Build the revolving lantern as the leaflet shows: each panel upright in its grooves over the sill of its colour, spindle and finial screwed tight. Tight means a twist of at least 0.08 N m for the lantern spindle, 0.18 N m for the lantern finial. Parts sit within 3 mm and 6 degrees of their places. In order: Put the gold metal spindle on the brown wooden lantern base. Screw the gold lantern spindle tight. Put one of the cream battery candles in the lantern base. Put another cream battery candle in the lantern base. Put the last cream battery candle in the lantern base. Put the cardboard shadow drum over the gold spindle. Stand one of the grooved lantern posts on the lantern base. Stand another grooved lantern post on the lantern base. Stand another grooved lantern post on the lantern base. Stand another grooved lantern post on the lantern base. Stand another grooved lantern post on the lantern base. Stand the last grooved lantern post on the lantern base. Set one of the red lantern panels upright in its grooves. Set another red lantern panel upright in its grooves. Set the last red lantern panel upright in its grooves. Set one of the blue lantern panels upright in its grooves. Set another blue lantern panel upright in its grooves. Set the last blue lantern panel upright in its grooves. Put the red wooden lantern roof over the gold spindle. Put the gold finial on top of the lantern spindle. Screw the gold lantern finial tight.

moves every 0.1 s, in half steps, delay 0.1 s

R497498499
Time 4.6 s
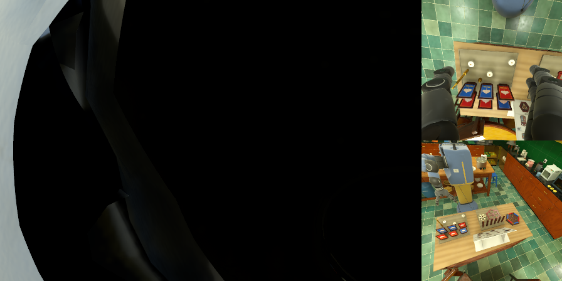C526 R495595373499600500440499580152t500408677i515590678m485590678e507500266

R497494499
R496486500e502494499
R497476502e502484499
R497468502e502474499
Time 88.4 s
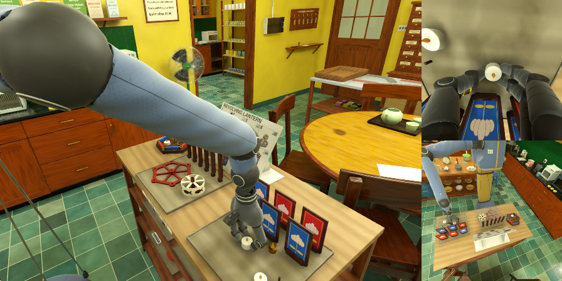C526 R522658392506600504441500581026t500476675i515526678m485522677e452506329

R497478502
R498484501t500504499i500494499
R497492499i500495499m500499500
Rt500503499
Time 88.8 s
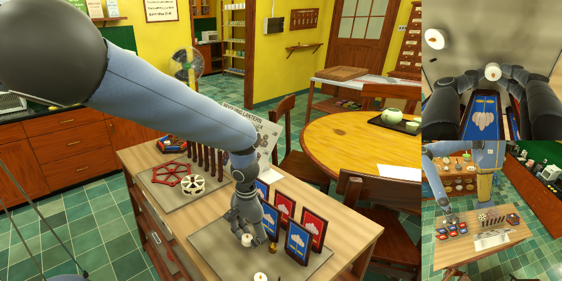C526 R522655392506600505441500581027t500475676i515526678m485523677e451504328

hold
R498492501m500500499
R496474505t500503500e505488508
R491450513500496500500e503482501
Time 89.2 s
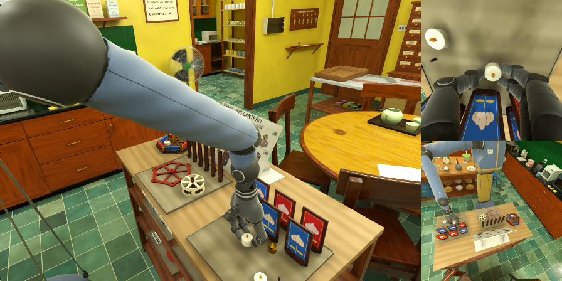C526 R522654393506600504441500581027t500475676i515526678m485523677e451504328

R482426535498488501500t500503499e501474502
R472416560498482501500e509470514
R463420587498474501500t500504499e514470529
R458432605497468502500t500504499m500499501e523474547
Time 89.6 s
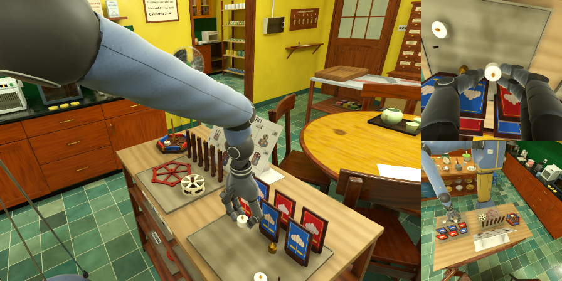C526 R518639402506600505434500575028t500474676i515526678m485523677e451498327

R452446615497464502500t500506498i500493498m500498500e526480564
R450454619498462504500e528480570
R448462620499462503500e528480577
R448468620499462503500t500503499i500494499e527480584
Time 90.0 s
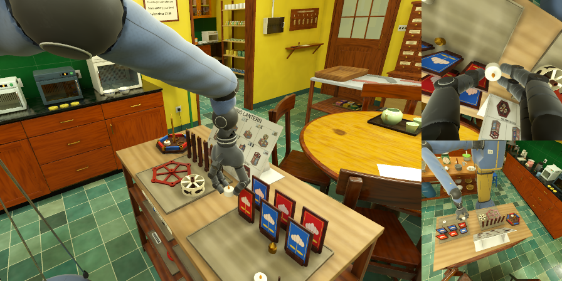C526 R508629426503600504416501554027t500475676i515526678m485523677e455492337

R447470621499460503500t500502500i500495499m500499500
R447470621498460501500
R450468622498462501500e521486596
R448470620499462503500i500496499m500501500e517480601
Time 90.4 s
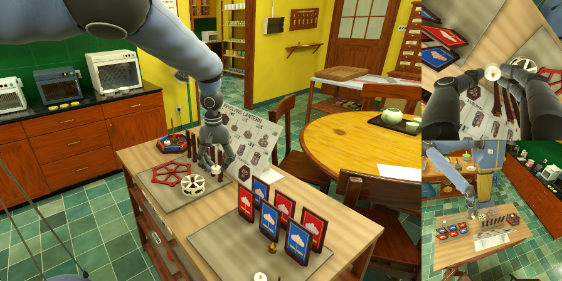C526 R498624448502600504405500531028t500474677i515526678m485523677e460488355

R448470620501462502500
R447470619501462502500i500497499
R448468620501462502500
R448470620501462502500i500496499m500499500e502484608
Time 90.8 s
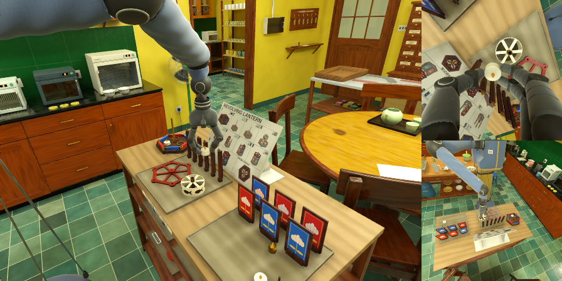C526 R486617477499600504400499500028t500474677i515526678m485524677e463483376

R448474620501462502500e497482611
R448474623501460502500e492484614
R447478621501460502500
R447480621501462502500
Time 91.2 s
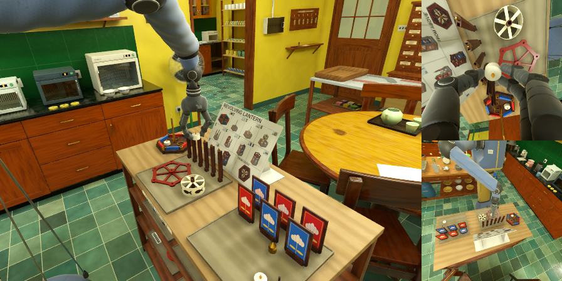C526 R476612503497600504404498471028t500474677i515526678m485524678e462479400

R447486621503462501500
R448490623503462501500e472502620
R447496621503462501500e466504621
R446504624503460501500e459510623
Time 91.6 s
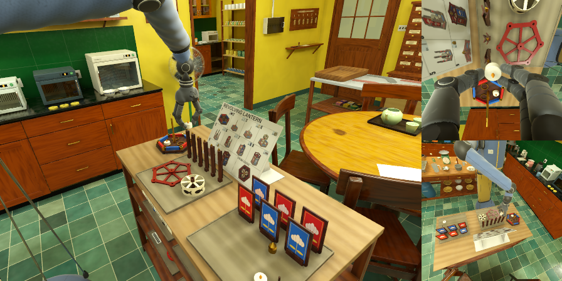C526 R465610529495600503417497445028t500474677i515526678m485524678e458478424

R447516619503460501500e454520622
R450528615503462501500e448528620
R451548609504466500500t500502499
R454566600504470500500
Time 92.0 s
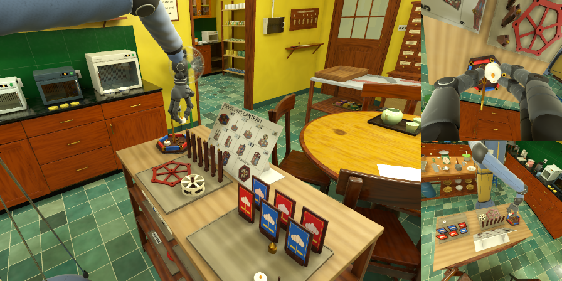C526 R454615555492600503436497423028t500474677i515526678m485524678e448480450

R466592576503476501500
R476608555504482500500t500503499
R485616529503490498500t500504499
R494610509i500495499m500499500
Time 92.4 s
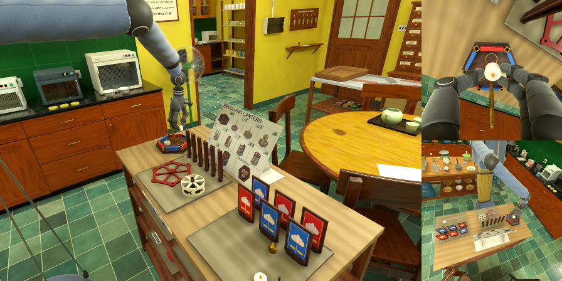C526 R448632569491600503449498414028t500474676i515526678m485523678e437495470

R497584499
R500554496
R497526495
hold
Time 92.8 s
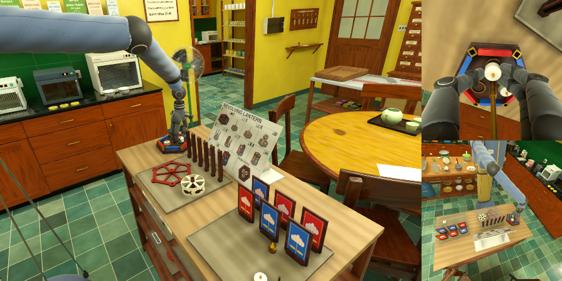C526 R447652571491600503450498413028t500474676i515526678m485523678e433509474

R499498498t500503499i500496499
hold
hold
hold
R497498499
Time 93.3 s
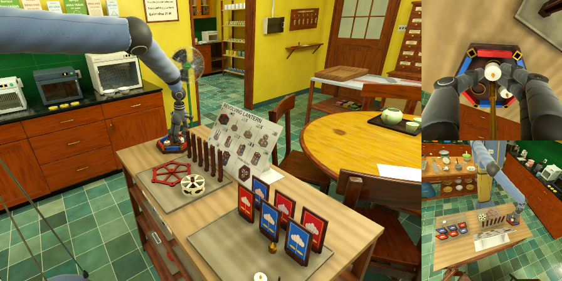C526 R448652570492600504450499413028t500474676i515526678m485523678e433509474

R496500498
hold
hold
hold
R497496499497498499500
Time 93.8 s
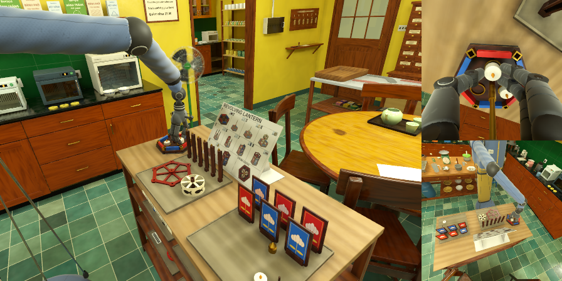C526 R448653570492600504450499413028t500474676i515526678m485523678e433510474

hold
R496500500
R496506498
R496510498
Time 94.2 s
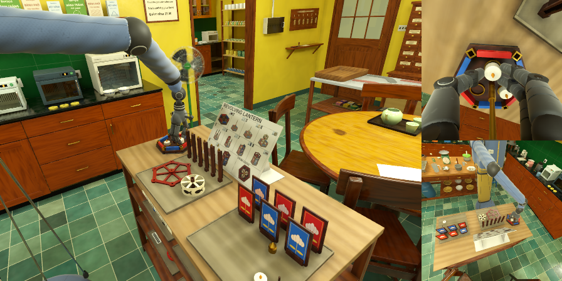C526 R447653570492600502451498413028t500474676i515526678m485523678e432510475

R497512499
R496510500
R497508499
hold
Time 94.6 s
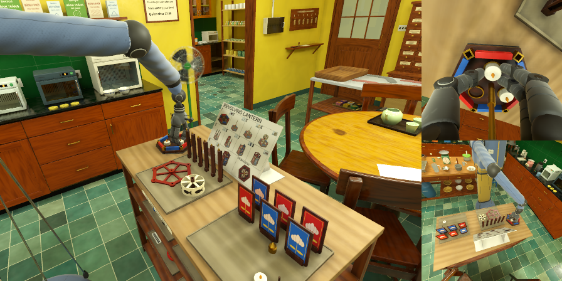C526 R447656570492600502451498413028t500474676i515526678m485523678e431512475

hold
Rt500502500i500497499
Rt500501500i500499500m500499500
Rt500499500i500501500m500501500
Rt500498500i500502500m500502500
Rt500496500i500504500m500504500
Rt500496500i500505500m500505500
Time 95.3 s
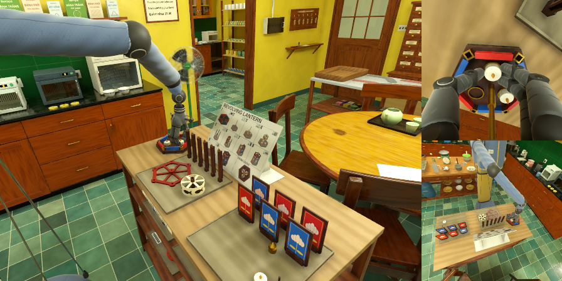C526 R447656570492600502451498413030t500473677i515527678m485524678e431512475

Rt500495500m500506500
hold
hold
hold
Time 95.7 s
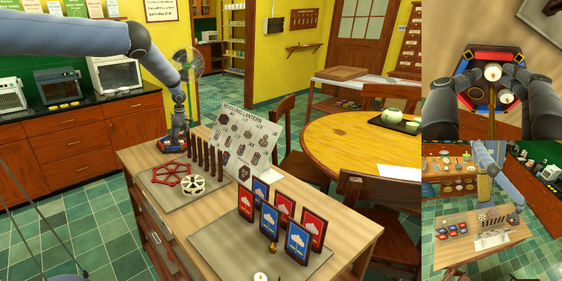C526 R447656570492600503451498413041t500467677i515532678m485531678e431512475

R498494501
R498474501
R497448499
R498414497
R499392491
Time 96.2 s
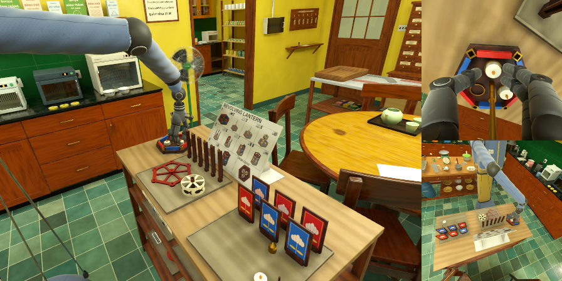C526 R448653570492600503451498413042t500467677i515532678m485531678e433508474

R509380473498500501500
R516384450m500501500
R526398425
R533416406
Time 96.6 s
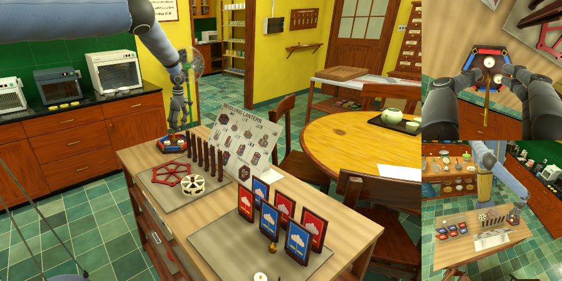C526 R450628564493600503451499413042t500467677i515532678m485531678e440491464

R540438392498498501500
R543452385t500499500i500501500m500501500
R543466378498498501500e538466400
R543476378498498501500e535474398
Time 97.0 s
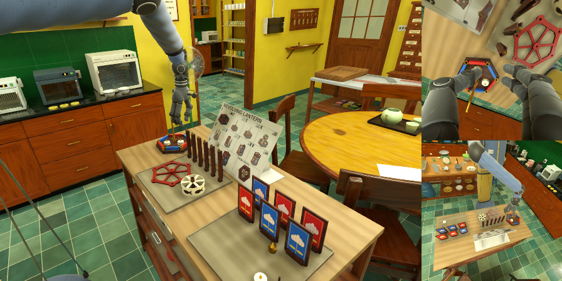C526 R458614543493600503451499413043t500467677i515532678m485532678e452478442

R543484378498496501500e530482398
R544492375t500499500i500501500m500501500e526486398
R544498375e521490399
R544500375498498501500t500499500m500501500
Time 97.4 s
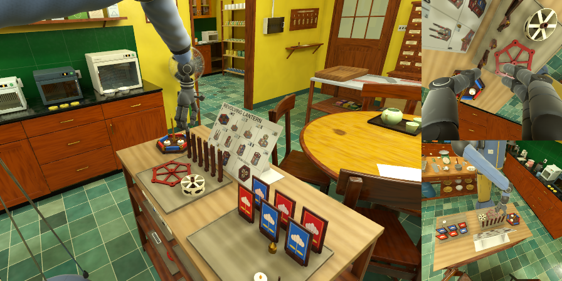C526 R468611516493600503453499412044t500466677i515533678m485533678e458472418

R545504377t500499500
R545506377498498501500
R542510376498498501500e507506406
R542512379t500499500i500501500m500501500e505520400
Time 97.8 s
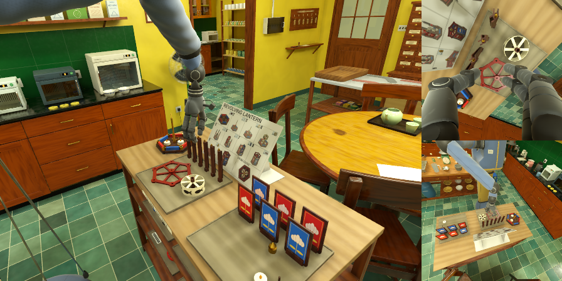C526 R479612490493600503454499411046t500465677i515534679m485533678e462471395

R543514378499498498500e504554384
R542514376t500499500e500572377
R542514376498498501500m500501500
R543512378498498501500
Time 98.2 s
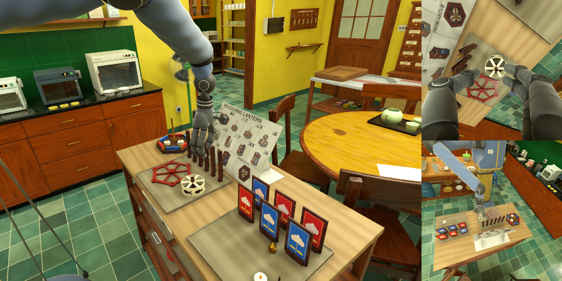C526 R488615464493600503456500410047t500464677i515534679m485534678e462480369

R542514379497498499500
R542512379499498498500t500499500i500502500m500501500e481534410
R543512378499498498500
R544514375t500499500m500501500
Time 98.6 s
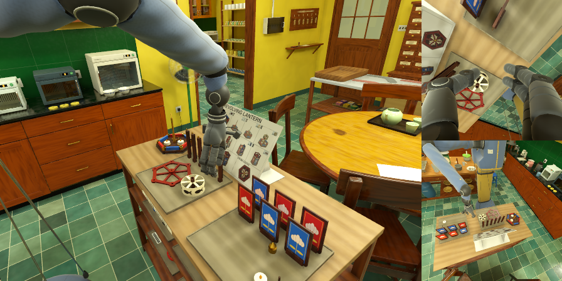C526 R498619437493600503457499410048t500464677i515535679m485535678e458484348

R543514378500498500500t500499500m500501500
R543514378t500499500m500501500
R542514379499498498500
R542514379e478528450
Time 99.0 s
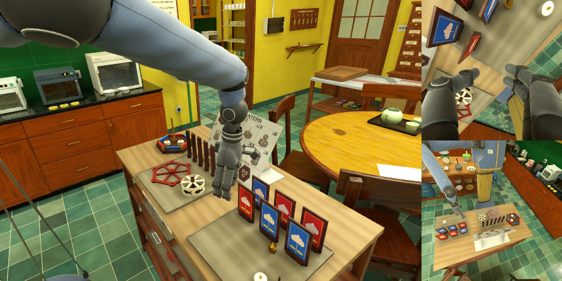C526 R509622411492600503458500409051t500463677i515536679m485536678e453488332

R542518379499498498500
R542524379t500499500i500501500m500501500
R542534383499498498500
R540546392499498498500
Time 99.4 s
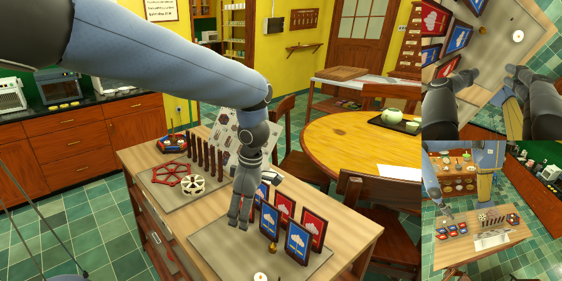C526 R519627385493600503460500409051t500462677i515536679m485536678e448493320

R532564409
R522572429499498498500
R510564460
R504546483
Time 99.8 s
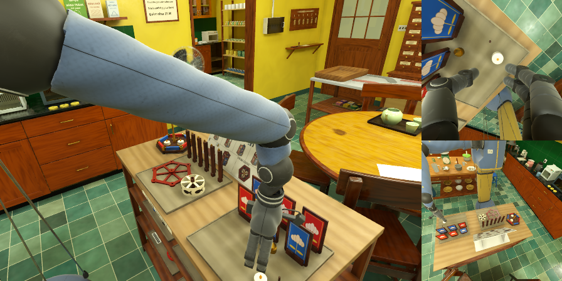C526 R526639366492600503461500408053t500462677i515537679m485537678e447499319

R498522497e505530511
R496504500e502520506
hold
R497496502
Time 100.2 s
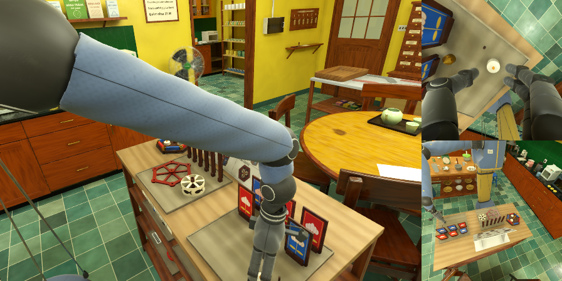C526 R527648362493600503461500408053t500462677i515537679m485537678e447503320

hold
hold
R497496502
hold
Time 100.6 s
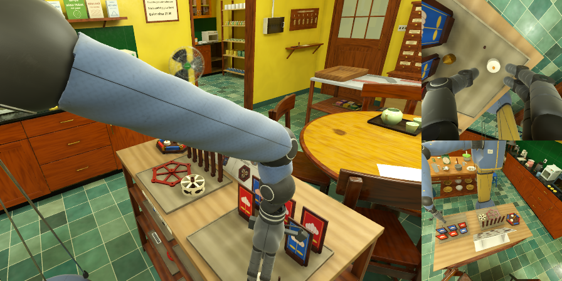C526 R527648362493600503461500408053t500462677i515537679m485537678e447503320

R497494502
hold
hold
hold
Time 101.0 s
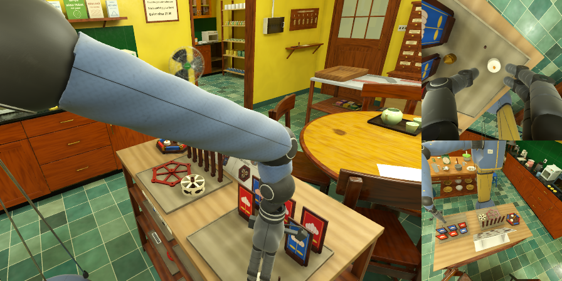C526 R527647363493600503461500408053t500462677i515537679m485537678e447503320

R496520500
R494542499t500504500i500496500m500496500
R496550498t500504499i500496499m500497500
R496542498t500503500m500497500
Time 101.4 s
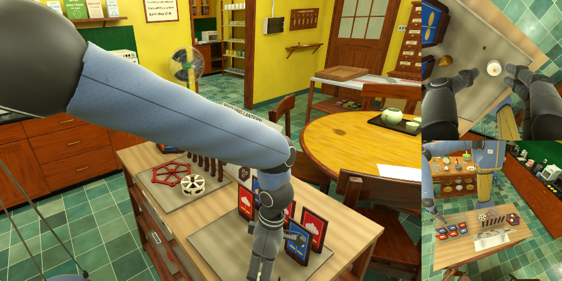C526 R527652363493600502461500408052t500462677i515536679m485536678e448505322

R496524500499502498500t500509500i500494500m500491500
Rt500510500m500490500
R497496502t500505500m500495500
Rt500504500i500495500m500496500
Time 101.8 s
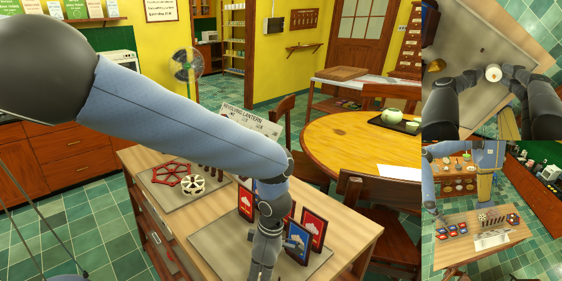C526 R527659362493600502460499408033t500473676i515530678m485527678e449508324

Rt500502500i500498500
Rt500507498i500495498m500494498
Rt500501500i500499500m500499500
R497494499t500503499i500497499m500497499
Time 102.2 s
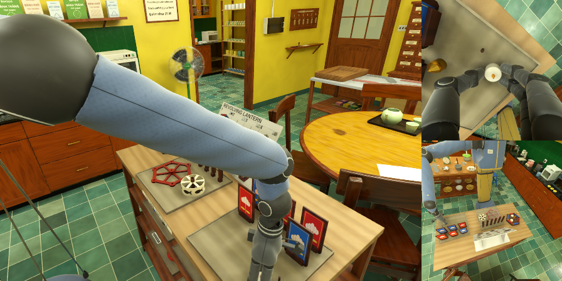C526 R527659363493600502460499408028t500475676i515526678m485525678e449509324

R496488500t500503499i500497499
R496482500t500504499i500496499m500496499
R496476500
R497476499
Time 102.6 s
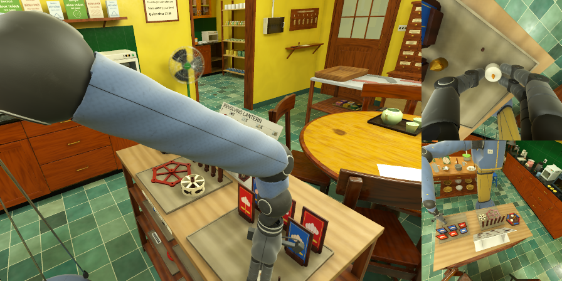C526 R527657363494600502460499408027t500475676i515526678m485524678e449508324

hold
R497494499m500497500
hold
hold
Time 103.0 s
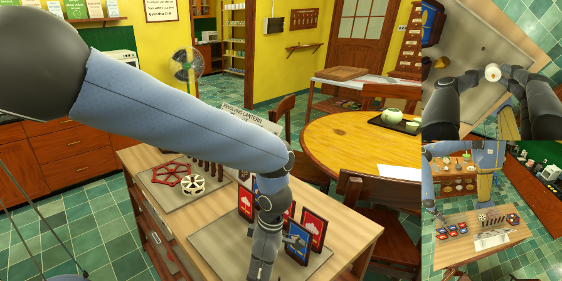C526 R527655363494600502460499408027t500475676i515526678m485524678e448507323

Rm500498499
Rt500503499i500498500
R497494499
hold
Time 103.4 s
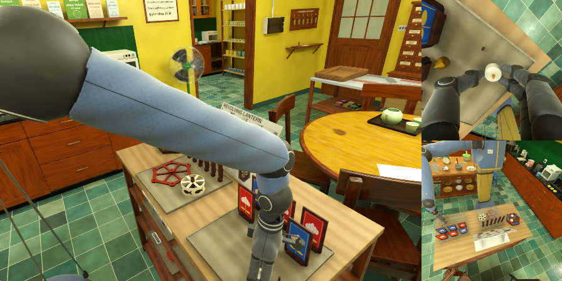C526 R527655362493600502460499408028t500475676i515526678m485524678e448507323

R497494499
Ri500497499
hold
R495496503
R488490522500496500500
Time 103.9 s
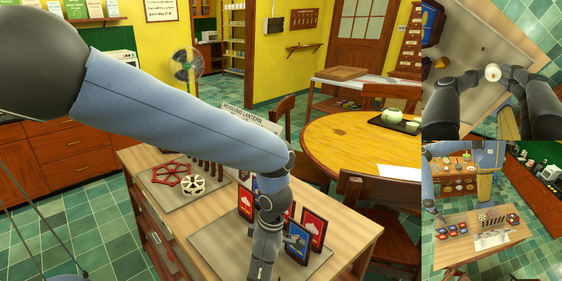C526 R527655362493600502460499408027t500475676i515526678m485524678e448506322

R478482544502490499500
R467474575502484499500e509486518
R458468598500480500500
R454462614500478500500
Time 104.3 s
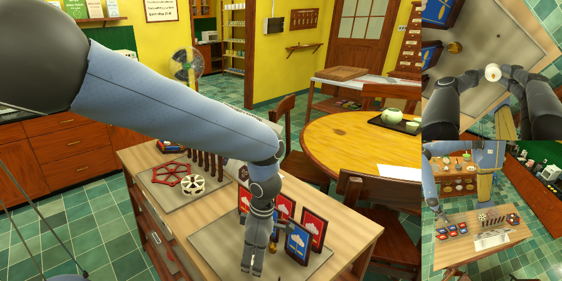C526 R522651374494600502468500405027t500475676i515526678m485524678e449504323

R451462617500478500500
R450462619500476500500
R451462621500476500500
R450464622500476500500e527488561
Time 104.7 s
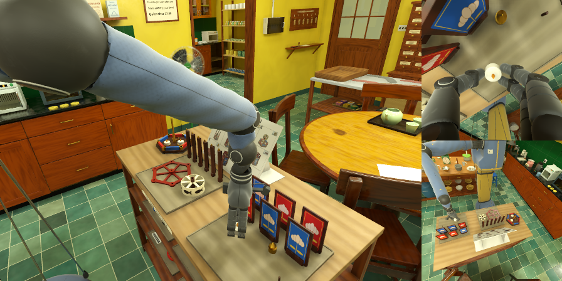C526 R512644399495600501485500401027t500475676i515526678m485524678e452501329

R450462619500476500500e524486563
R450460619500476500500e528484570
R450460619500476500500e526486574
R448464620501476502500e525490577
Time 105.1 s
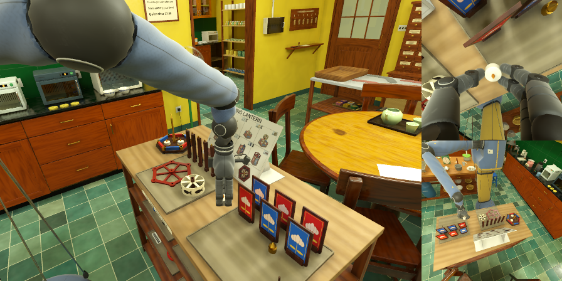C526 R502636424495600500503500400027t500475676i515526678m485524678e456497341

R450462619501478502500e523488580
R451462621500476500500e521488589
R451462621500476500500e518488593
R450462619500476500500e515486595
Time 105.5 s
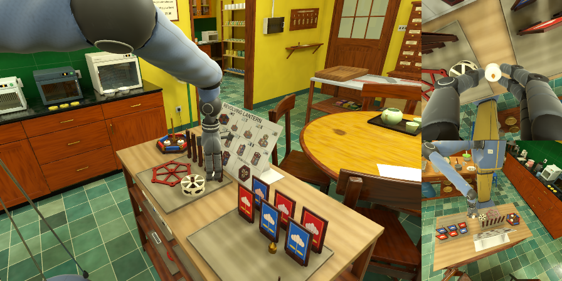C526 R492629450496600499521500402027t500475676i515526678m485524678e461493358

R450460619500476500500e512484594
R450462619500476500500e509486603
R450462619500476500500e504484604
R451462621500476500500
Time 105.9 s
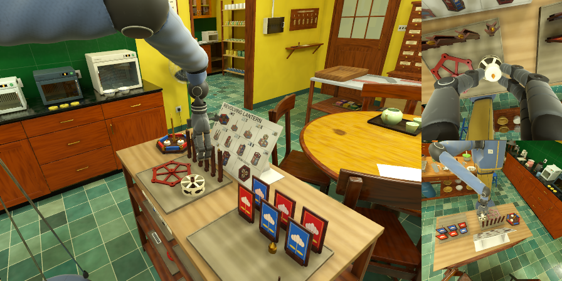C526 R481621475496600498538499407027t500475676i515526678m485524678e464489378

R449464618500478500500
R450456622500478500500
R447464619500476500500
R448464620500476500500
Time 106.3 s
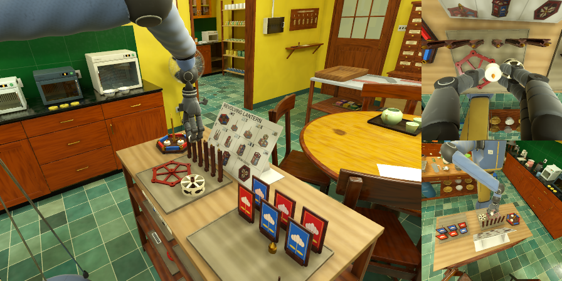C526 R471614501496600497553499415027t500475676i515526678m485524678e463485401

R450462619500476500500e476482615
R450460619500476500500e470478616
R450460619500476500500
R449464618500476500500
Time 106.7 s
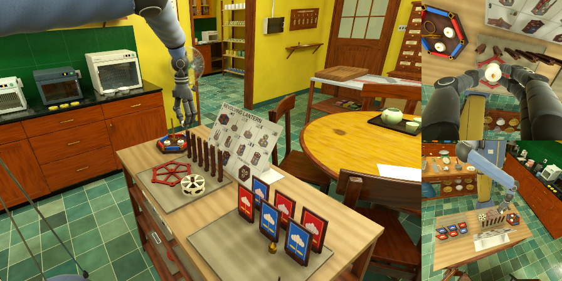C526 R461606526497600496567499426027t500475676i515526678m485524678e458481426

R450462619500476500500
R448462620500478500500
R448464620500478500500
R448470620502476499500
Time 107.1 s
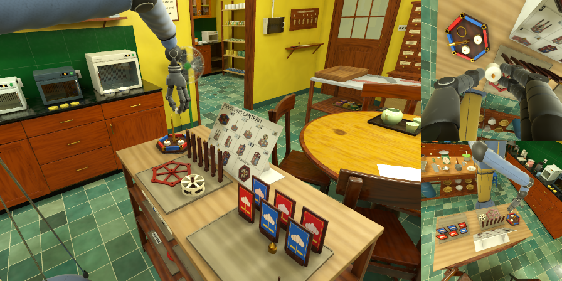C526 R451599552497600495579499439027t500475676i515526678m485524678e447478450

R448480620502474499500
R449496618499476498500
R453516608499480498500e403526620
R463542580502484499500e416530599
